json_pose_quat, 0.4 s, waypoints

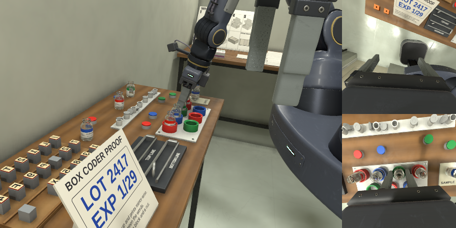R 399 -242 44, 25 -6 -97, -23 -97 0, 35. L 329 292 282, 0 0 -100, 0 -100 0, 110. Camera 425 597 353, 0 -92 -38, -100 -4 9
{"right": {"position": [0.399, -0.242, 0.044], "rotation": [0.017, 0.985, -0.117, 0.129], "gripper": 0.035}, "left": {"position": [0.329, 0.292, 0.282], "rotation": [0.000, -1.000, 0.000, 0.001], "gripper": 0.110}}

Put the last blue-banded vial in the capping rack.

{"right": {"position": [0.400, -0.240, 0.078], "gripper": 0.042}, "left": {"rotation": [0.000, -1.000, 0.000, 0.000]}}
